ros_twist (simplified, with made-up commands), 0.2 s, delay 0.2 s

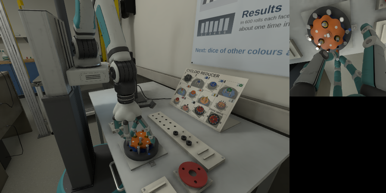R 212 -411 107, 0 0 -100, -80 -60 0, 6, tips 0 -11 146, 89 -29 145, 6 8 146, -7 9 146, -89 -29 145. Base. Camera 162 -835 436, 25 90 -37, 96 -28 -3

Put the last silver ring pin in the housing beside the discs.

twist: {linear: {x: 0.001, y: 0.002, z: -0.019}, angular: {x: 0.00, y: 0.00, z: 0.00}}
gripper: {position: 0.000}
thumb: {thumb_x: 0.000, thumb_y: 0.000, thumb_z: 0.000}
index: {index_x: 0.000, index_y: 0.000, index_z: 0.000}
middle: {middle_x: 0.000, middle_y: 0.000, middle_z: 0.000}
ring: {ring_x: 0.000, ring_y: 0.000, ring_z: 0.000}
little: {little_x: 0.000, little_y: 0.000, little_z: 0.000}
cmd_vel: {linear: {x: 0.000, y: 0.000}, angular: {z: 0.00}}
